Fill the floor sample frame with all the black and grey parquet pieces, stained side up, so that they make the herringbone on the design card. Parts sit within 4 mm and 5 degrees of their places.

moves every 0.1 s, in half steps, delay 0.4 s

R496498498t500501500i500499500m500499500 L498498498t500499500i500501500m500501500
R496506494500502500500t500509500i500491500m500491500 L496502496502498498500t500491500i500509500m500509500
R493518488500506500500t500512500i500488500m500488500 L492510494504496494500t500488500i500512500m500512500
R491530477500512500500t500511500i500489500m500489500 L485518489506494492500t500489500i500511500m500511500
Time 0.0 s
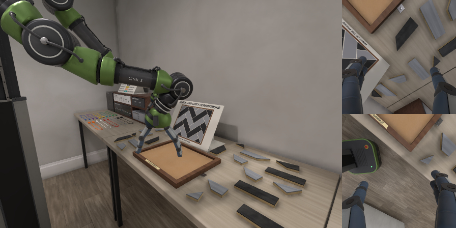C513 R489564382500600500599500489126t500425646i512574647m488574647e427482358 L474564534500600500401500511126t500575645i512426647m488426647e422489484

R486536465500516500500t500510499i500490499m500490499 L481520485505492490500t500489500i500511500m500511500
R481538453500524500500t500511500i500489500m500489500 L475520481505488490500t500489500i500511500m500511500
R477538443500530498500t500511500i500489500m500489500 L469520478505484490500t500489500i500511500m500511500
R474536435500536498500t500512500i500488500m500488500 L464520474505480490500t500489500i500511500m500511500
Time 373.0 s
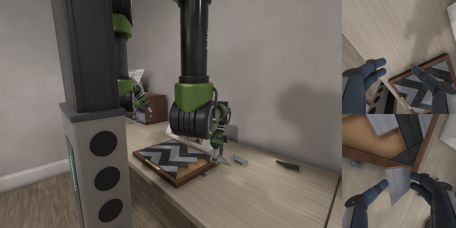C513 R555595429515595529541468585043t500470645i512530646m488530647e515528351 L452569509497600499600503508052t500535645i512466646m488466646e447526424

R479498509499542514500
R481498509497542512500
R481498509495540512500
R481498511495540514500
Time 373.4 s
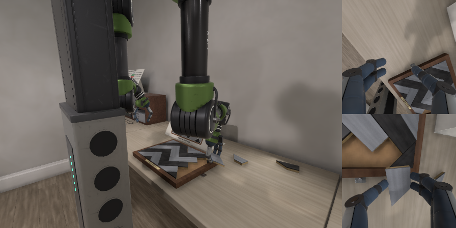C513 R551595431514596526564471572043t500470645i512530646m488530647e515527352 L452569509497600499600503508052t500535645i512466646m488466646e447526424

R481498511495540514500
R481498509495542514500
R479498509495542512500
R479498509493542512500
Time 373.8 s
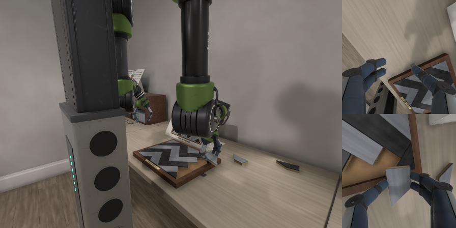C513 R548595432513597521582478553043t500470645i512530646m488530647e516527354 L452569509497600499600503508052t500535645i512466646m488466646e447526424

R481498511493540512500
R483500511493540510500
R483502511493538510500
R482504507492534508500
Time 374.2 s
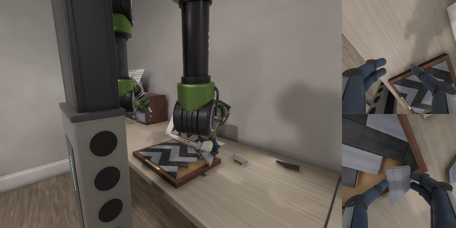C513 R544595435509599513595488528043t500470645i512530646m488530647e517527355 L452569509497600499600503508052t500535645i512466646m488466646e447526424

R486506505492528508500
R490508503492520506500
R492510502492512504500
R496508500494506502500
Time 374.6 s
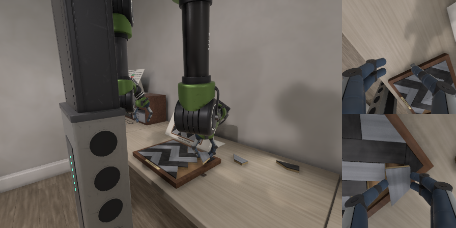C513 R541595437505600506600495504043t500470645i512530646m488530647e518527357 L452569509497600499600503508052t500535645i512466646m488466646e447526424

R498504500
hold
hold
Rt500508499i500493498
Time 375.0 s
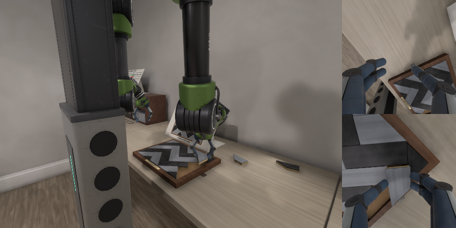C513 R539597438501600501600499492043t500470645i512530646m488530647e518527359 L452569509497600499600503508052t500535645i512466646m488466646e447526424

hold
hold
R498502496
R498506494
R498512494
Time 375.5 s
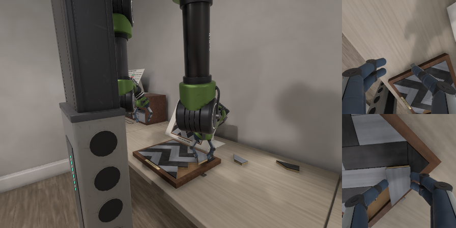C513 R539597438501600500600499492043t500470645i512530646m488530647e519527359 L452569509497600499600503508052t500535645i512466646m488466646e447526424

R498514494
R498512498
R498510500
hold
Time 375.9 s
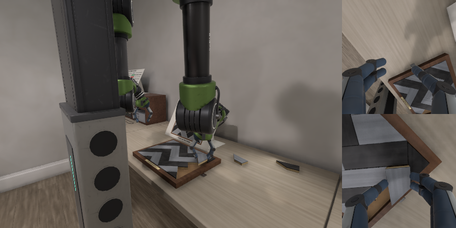C513 R538598437501600500600499492043t500470645i512530646m488529647e519527359 L452569509497600499600503508052t500535645i512466646m488466646e447526424

hold
hold
R502502498
R504502498
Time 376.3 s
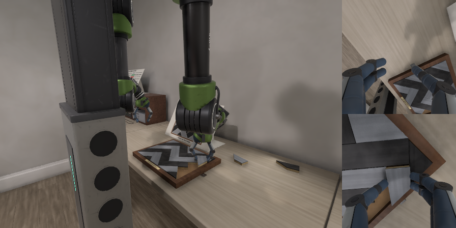C513 R538600437501600500600499492043t500470645i512530646m488530647e519527359 L452569509497600499600503508052t500535645i512466646m488466646e447526424

hold
hold
hold
Rt500506499i500495499m500495499
Rt500502500i500498500m500498500
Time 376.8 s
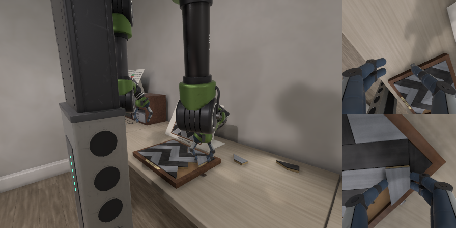C513 R538600437501600500600499492043t500469645i512530646m488529647e519527360 L452569509497600499600503508052t500535645i512466646m488466646e447526424

Rt500499500i500501500m500501500
Rt500498500i500502500m500502500
Rt500497500i500504500m500504500
Rt500497500i500503500
Ri500501500
Rt500497500m500503500
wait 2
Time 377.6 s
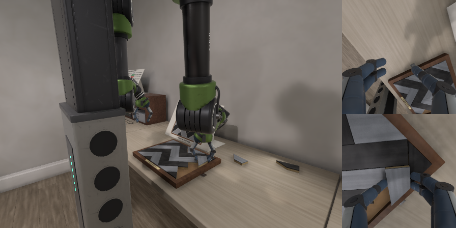C513 R539600437501600500600499492047t500467645i512532646m488531647e519527360 L452569509497600499600503508052t500535645i512466646m488466646e447526424

Rt500498500m500502500
Rm500501500
Rm500499500
Rt500498501m500499500
R498500496t500493501i500504500m500504500
R498498496500500498500m500504500
R498494496500500496500t500493500i500504500
R498490498t500495500
R500484498500502496500t500499500
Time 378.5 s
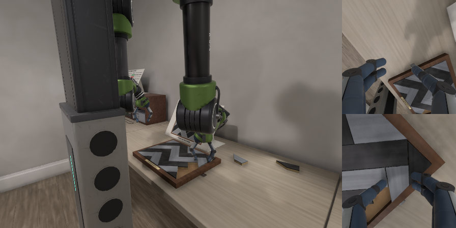C513 R539600437501600500600499492051t500465645i512533646m488534647e519527360 L452569509497600499600503508052t500535645i512466646m488466646e447526424

R504480498500504496500t500502500
R512480497500508498500t500503500
R524484497500514500500
R536488496500522500500
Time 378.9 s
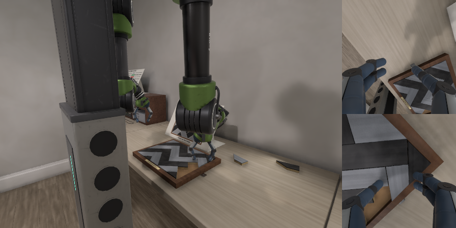C513 R539599437502600500600498492062t500458646i512537646m488538647e518527359 L452569509497600499600503508052t500535645i512466646m488466646e447527424

R548492493500530500500t500501500
R560496492500536500500
R570498490500540500500
R578498489500542498500
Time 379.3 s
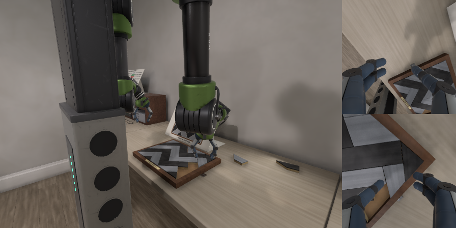C513 R541597437504600500599496487060t500460646i512537646m488538647e518527358 L452569509497600499600503508052t500535645i512466646m488466646e447526424

R578498491500544498500
R576500493500544498500
R574500494500546500500
R576498493502546498500
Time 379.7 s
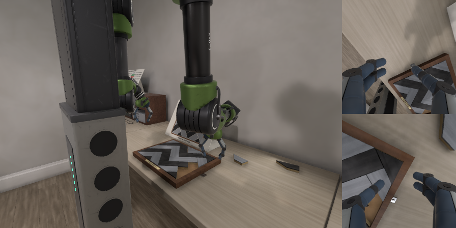C513 R551596436503600499594497467059t500461646i512537646m488538647e520527359 L452569509497600499600503508052t500535645i512466646m488466646e447526424

R574496494502544498500
R574498492500544498500
R574500492500544500500
R576500490500544500500
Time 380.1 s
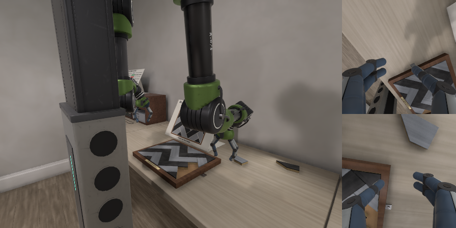C513 R565596435503600498582497443059t500461646i512537646m488538647e523527361 L452569509497600499600503508052t500535645i512466646m488466646e447526424

R574500490500544498500
R576498491500544498500
R576500491500544498500
R576498493502544498500
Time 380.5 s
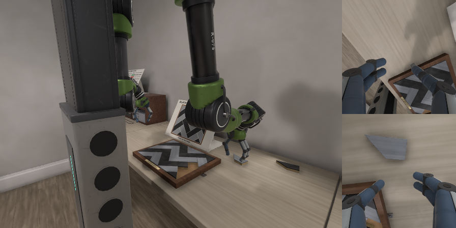C513 R580596434502600497560497420059t500461646i512537646m488538647e526526362 L452569509497600499600503508052t500535645i512466646m488466646e447526424

R574498494500546498500
R574498492500546498500
R576498491500544498500
R578498491502544498500
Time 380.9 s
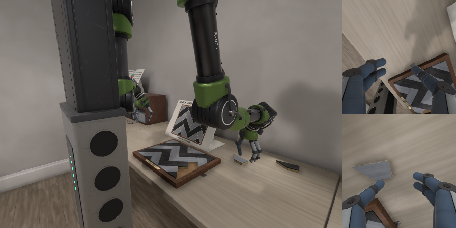C513 R593596432501600497537497407059t500461646i512537646m488538647e531525365 L452569509497600499600503508052t500535645i512466646m488466646e447526424

R578498493502544500500
R578496493500544500500
R576494491500544498500
R576494491500544498500
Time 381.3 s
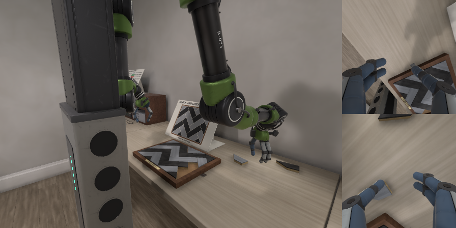C513 R607596431501600497509497400059t500461646i512537646m488538647e537523367 L452569509497600499600503508052t500535645i512466646m488466646e447526424

R576498490500544498500
R578498489500544498500
R574502490500544498500
R570504494500542498500
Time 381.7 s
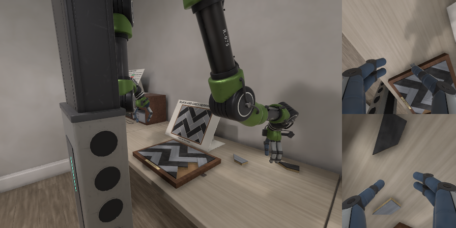C513 R621595430500600497482497402059t500461646i512537646m488538647e545521370 L452569509497600499600503508052t500535645i512466646m488466646e447526424

R560508496500536498500
R550512497500528500500
R536514496500520500500
R524514495500514498500
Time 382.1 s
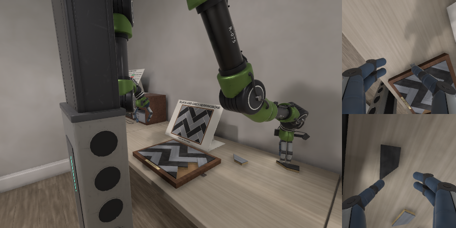C513 R635596428499600497456497410059t500461646i512537646m488538647e554516373 L452569509497600499600503508052t500535645i512466646m488466646e447526424

R512512495500508498500
R504508498
hold
hold
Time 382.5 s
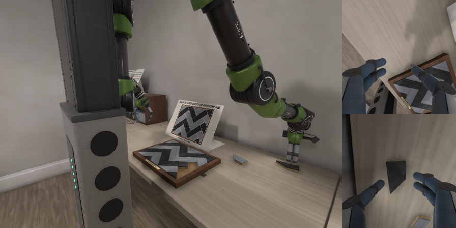C513 R643598428498600497442496418059t500461646i512537646m488538647e563510377 L452569509497600499600503508052t500535645i512466646m488466646e447526424

R498498500
hold
hold
R498504500
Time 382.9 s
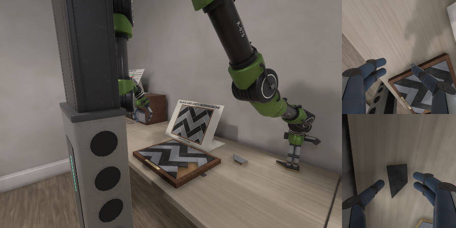C513 R645600428499600497439497421059t500461646i512537646m488538647e565509378 L452569509497600499600503508052t500535645i512466646m488466646e447526423

R498510502502500500500
R498520502
R500526502
R498526500
R498520498
hold
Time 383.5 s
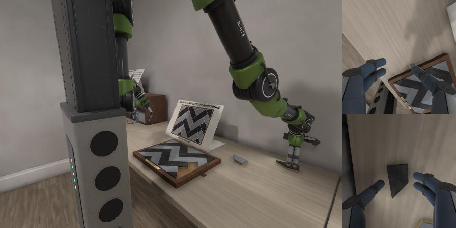C513 R645601428499600497439497420059t500461646i512537646m488538647e565508378 L452569509497600499600503508052t500535645i512466646m488466646e447526424

hold
hold
hold
hold
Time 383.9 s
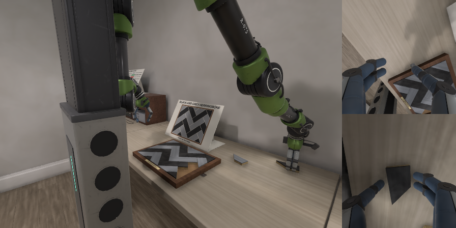C513 R645606428499600498439497420059t500461646i512537646m488538647e569504381 L452569509497600499600503508052t500535645i512466646m488466646e447526424

Rt500504500i500496501m500496500
Rt500505500m500495500
Rt500505500i500495500m500495500
Rt500505500i500495500m500495500
Rt500505500i500495500m500495500
Rt500505500i500495500m500495500
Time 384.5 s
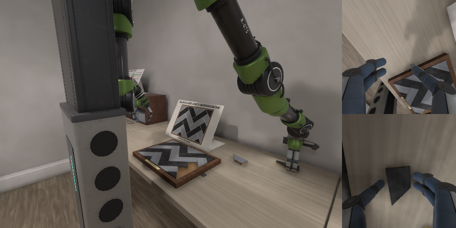C513 R645606428499600498439497420058t500461646i512537646m488537647e570504381 L452569509497600499600503508052t500535645i512466646m488466646e447526423

Rt500502500i500499500m500495500
Rt500503499i500498499m500498499
Rt500506498i500496499m500496499
Rt500510497i500493498m500494498
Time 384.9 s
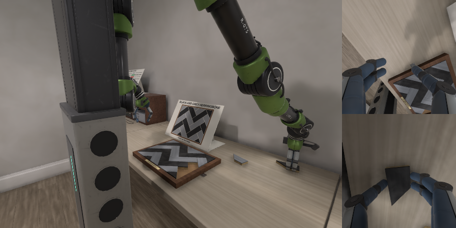C513 R645606428499600498439497420045t500468646i512530647m488531647e570504381 L452569509497600499600503508052t500535645i512466646m488466646e447526424

hold
Ri500492499m500493499
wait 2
Rt500508499
hold
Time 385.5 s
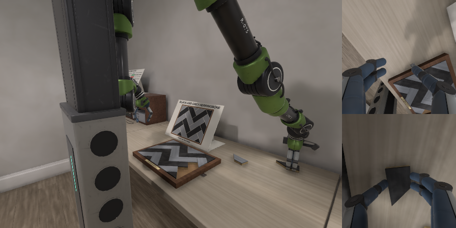C513 R645606428499600498439497420043t500470645i512530646m488530646e570504381 L452569509497600499600503508052t500535645i512466646m488466646e447526424

R498492498
R498484498
R498472500
R498462500
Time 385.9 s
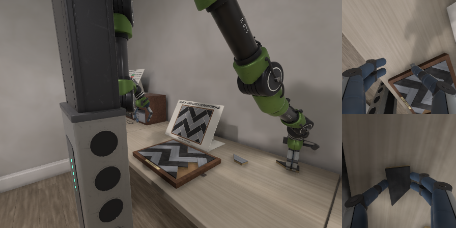C513 R645606428499600498439497420043t500470645i512530647m488530647e570504381 L452569509497600499600503508052t500535645i512466646m488466646e447526424

R492456498500498502500
R484454497500494502500
R470462498500486500500
R456474499500480500500
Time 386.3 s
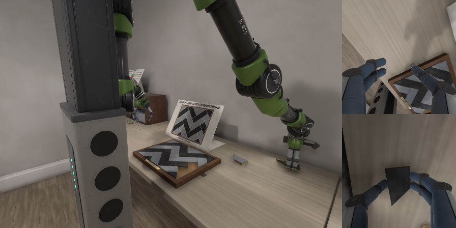C513 R645604428499600498439497420043t500470645i512530647m488530647e568506380 L452569509497600499600503508052t500535645i512466646m488466646e447526423

R442486499500472500500
R434494498500466500500
R426498496500462500500
R422498497500460500500
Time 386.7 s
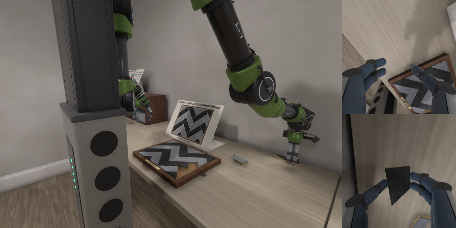C513 R643597428498600498442497418043t500470645i512530647m488530647e561511376 L452569509497600499600503508052t500535645i512466646m488466646e447526424

R418498497500458502500
R418500497500458502500
R418500497500458502500
R418498499500458500500
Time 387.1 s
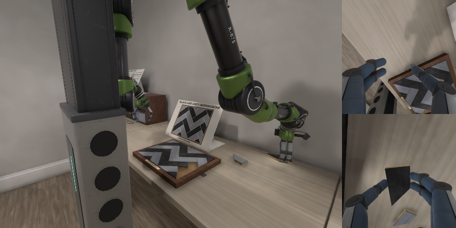C513 R632595428499600497459497409043t500470645i512530647m488530647e552517372 L452569509497600499600503508052t500535645i512466646m488466646e447526424

R418496499500458500500
R418498499500458500500
R418498499500460502500
R418498499500460502500
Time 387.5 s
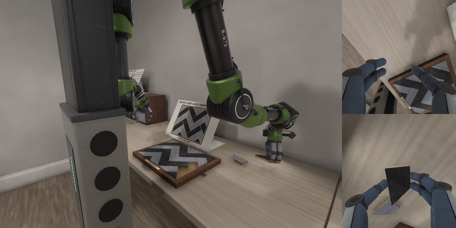C513 R617595428500600497484497401043t500470645i512530647m488530647e542522368 L452569509497600499600503508052t500535645i512466646m488466646e447526424

R418500497500458502500
R418502497500458502500
R418500497500458500500
R418498497500458500500
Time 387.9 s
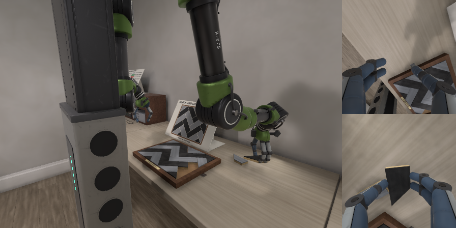C513 R605595428501600497507497400043t500470645i512530647m488530647e533525364 L452569509497600499600503508052t500535645i512466646m488466646e447526424

R416500497500458500500
R416502497500458502500
R418502497500458502500
R418500497500458502500
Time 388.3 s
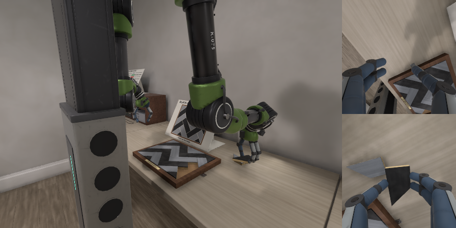C513 R588595428501600497535497406043t500470645i512530647m488530647e526526360 L452569509497600499600503508052t500535645i512466646m488466646e447526424

R420498497500458502500
R420498497500460502500
R420498497500460500500
R420498497500458500500
